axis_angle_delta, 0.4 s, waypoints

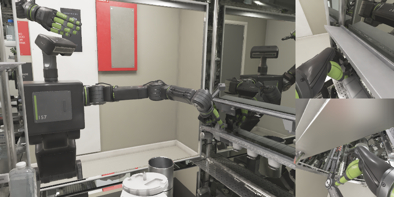R 291 105 1496, -5 95 -32, 99 -1 -17, 96, tips 15 -12 123, 21 106 124, 4 106 125, -13 107 122, -28 104 102. L 433 698 1076, 17 63 -76, 97 -24 1, 21, tips 15 -22 124, 15 -72 125, 6 -44 71, -10 -40 63, -21 -39 57. Camera 1166 13 1359, -90 40 -17, 40 91 0

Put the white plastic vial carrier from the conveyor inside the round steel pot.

right position: 0.0 0.0 0.0; rotation: 0.70 -0.71 0.07 0.1
left position: 0.0 -1.3 1.4; rotation: 0.32 0.22 -0.92 4.1; gripper: 0.6; thumb: 0.1 -1.2 -0.2; index: 0.1 1.2 -0.2; middle: 0.0 0.0 -0.4; ring: 0.0 0.0 -0.4; little: 0.0 0.0 -0.3
